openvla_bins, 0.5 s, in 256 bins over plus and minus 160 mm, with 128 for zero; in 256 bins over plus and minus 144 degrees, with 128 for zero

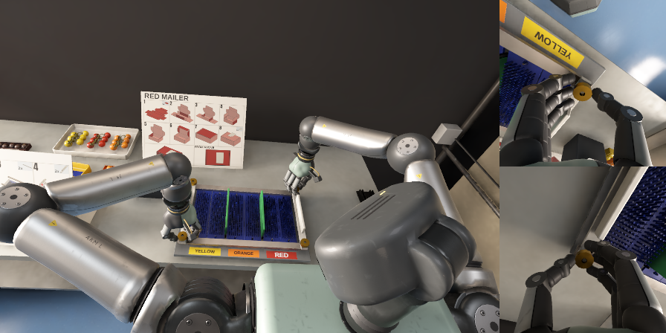R 181 82 1061, -10 77 63, -84 27 -47, 24, tips 0 -19 145, 23 11 146, 0 22 148, -23 12 146. L -212 213 857, -11 70 71, -87 28 -41, 26, tips 0 22 145, 23 -20 146, 0 -22 146, -23 -20 146. Base. Camera 806, 11 -72 -68

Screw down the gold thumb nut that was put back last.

128 128 128 128 128 128 18 128 128 128 128 128 128 128 128 128 128 128 128 127 128 128 125 145 145 14 128 104 115 128 140 123 128 141 123 128 141 123 128 128 128
